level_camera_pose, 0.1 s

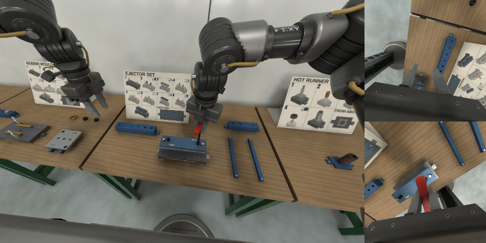R 71 355 310, 0 100 0, 85 1 -52, 18. L -308 295 350, 0 100 0, 14 0 99, 40. Base. Camera 580, 0 72 70, 100 0 0
R518589328500600500585501448018 L423574338500600500514500599040 B500500500

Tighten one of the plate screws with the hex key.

R518589328500600500581500441000
